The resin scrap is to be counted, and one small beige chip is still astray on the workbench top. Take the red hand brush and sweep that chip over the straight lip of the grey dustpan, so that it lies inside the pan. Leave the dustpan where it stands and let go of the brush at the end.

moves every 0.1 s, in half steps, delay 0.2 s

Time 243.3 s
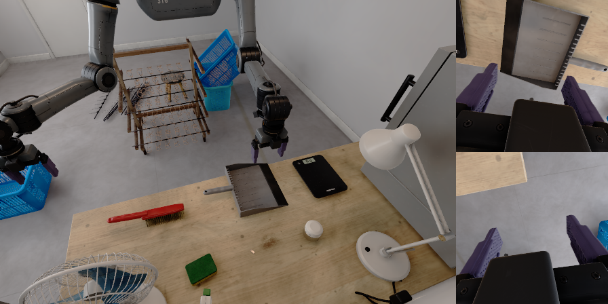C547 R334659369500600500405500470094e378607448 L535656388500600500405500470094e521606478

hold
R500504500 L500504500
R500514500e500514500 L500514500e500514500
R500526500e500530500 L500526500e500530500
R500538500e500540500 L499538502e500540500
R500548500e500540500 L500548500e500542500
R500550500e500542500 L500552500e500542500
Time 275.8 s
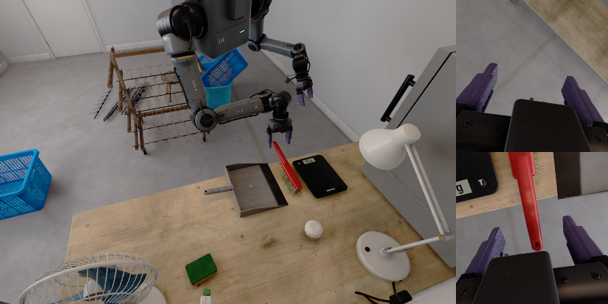C547 R558687441506597478403500474089e475643429 L615690527533590472435500424094e542635606

R490452531e515486481
R493464526e498502504
R495476518e487514520
R498488508e489512517
Re496504507
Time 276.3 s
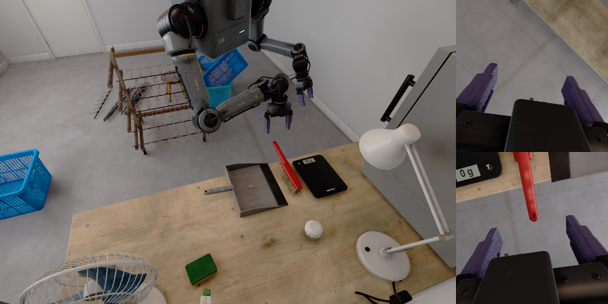C547 R556674449506598479403500474093e477641426 L614691527533590472435500424094e542635606

hold
R500500500
hold
hold
R499500502
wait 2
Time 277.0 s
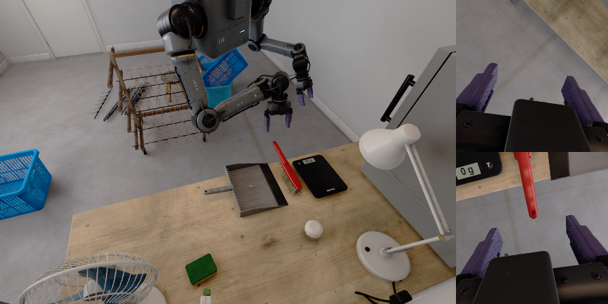C547 R556674449506598479403500474093e476642426 L615690527533590472435500424094e542635606

R500500500
hold
hold
hold
hold
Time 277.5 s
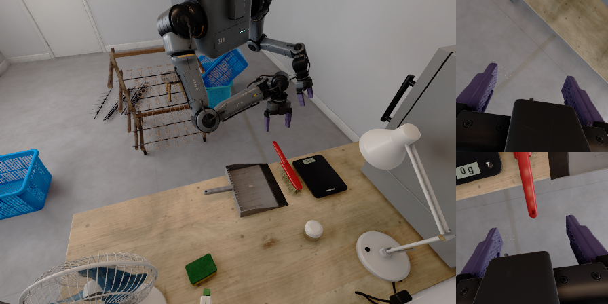C547 R556674449506598479403500474093e476642426 L615690527533590472435500424094e542635606

hold
hold
hold
hold
hold
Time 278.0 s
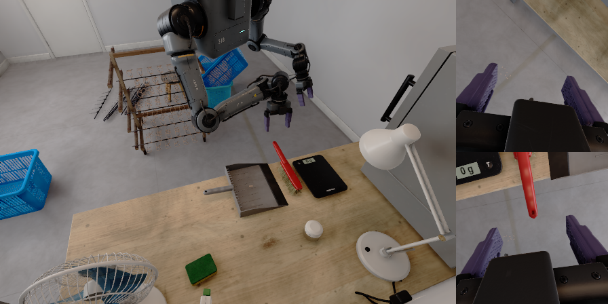C547 R556674449506598479403500474093e476642426 L615690527533590472435500424094e542635606

done
